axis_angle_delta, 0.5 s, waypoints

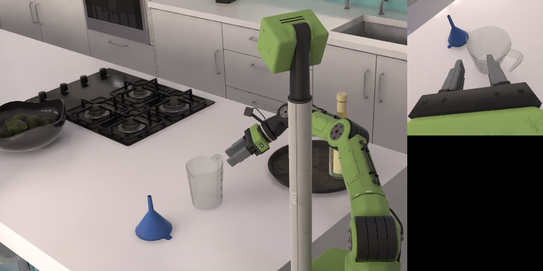R 169 588 185, -60 58 -55, 68 74 3, 46. Camera -1098 -616 1150, 62 64 -45, 69 -72 -8

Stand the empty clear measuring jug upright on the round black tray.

position: -7.0 4.2 -4.6; rotation: 0.10 0.04 0.99 5.6
